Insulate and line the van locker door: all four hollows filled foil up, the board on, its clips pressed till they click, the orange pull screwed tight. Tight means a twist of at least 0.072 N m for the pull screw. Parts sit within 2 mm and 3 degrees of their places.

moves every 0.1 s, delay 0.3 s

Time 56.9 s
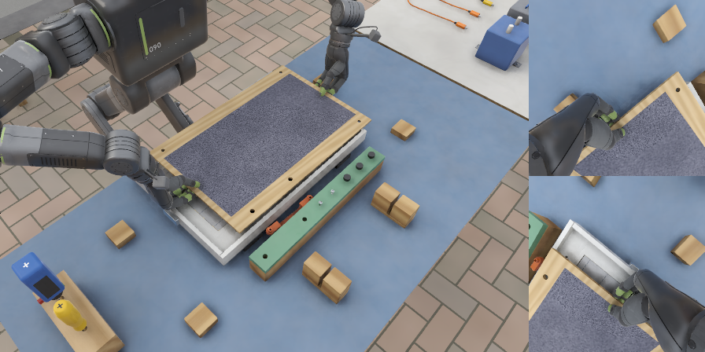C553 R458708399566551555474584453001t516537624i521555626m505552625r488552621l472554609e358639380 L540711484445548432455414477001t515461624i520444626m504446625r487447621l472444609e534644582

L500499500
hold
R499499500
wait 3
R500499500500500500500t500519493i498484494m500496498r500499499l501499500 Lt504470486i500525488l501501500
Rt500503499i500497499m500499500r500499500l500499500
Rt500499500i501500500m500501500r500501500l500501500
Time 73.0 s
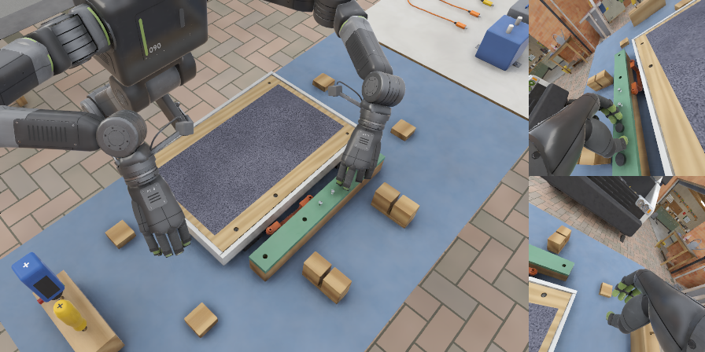C553 R457682353500600500551500414030t515525624i521569625m504570625r487570621l472572609e365628379 L551708407498600499543501590032t515477624i523430625m506430625r490459566l479461560e543651503

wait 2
L500499501500500499500
L500499500
L500499500
L501500500
hold
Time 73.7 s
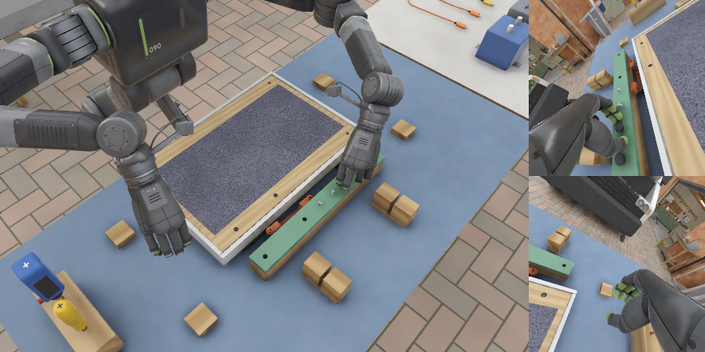C553 R457682353500600500551500414030t515525624i521569625m504570625r487570621l472572609e365628379 L551708407499600499543501590032t515477624i523430625m506430625r490459566l479461560e543651502

L500500501
hold
hold
hold
Lt500495500i500504500m500505500
hold
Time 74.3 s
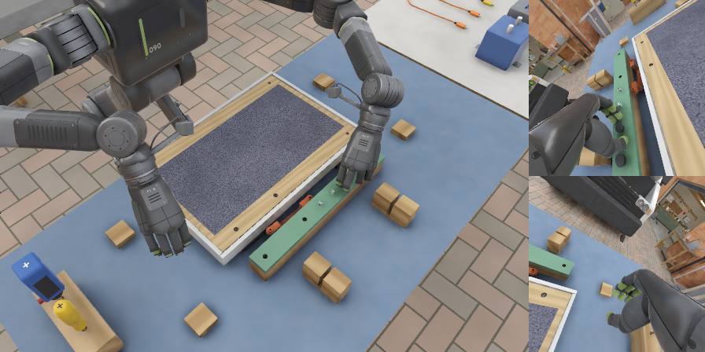C553 R457682353500600500551500414030t515525624i521569625m504570625r487570621l472572609e365628379 L552709407499600500543501590032t515476624i523430625m506430625r490459566l479461560e543652502

Lt500495500i500504500m500505500
Lt500495500i500504500m500505500
Lt500496500i500504500m500505500
Lt500496500i500504500m500505500
Lt500495500i500504500m500505500
Lt500495500i500504500m500505500
